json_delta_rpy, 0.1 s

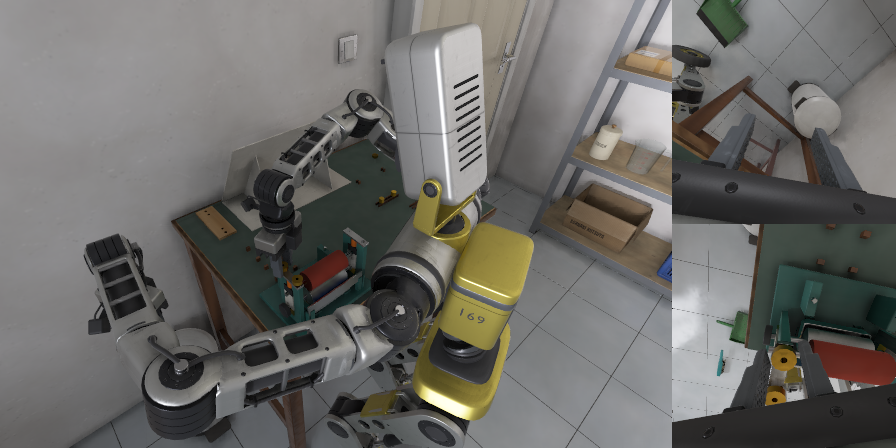R 330 120 181, -1 0 -100, 12 -99 0, 31. L 481 371 141, 1 0 -100, 98 20 1, 60. Base. Camera -56 574 805, 37 -66 -65, -86 -50 2

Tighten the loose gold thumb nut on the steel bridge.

{"right": {"rotation": {"roll": 0.0, "pitch": 0.0, "yaw": 12.2}}}
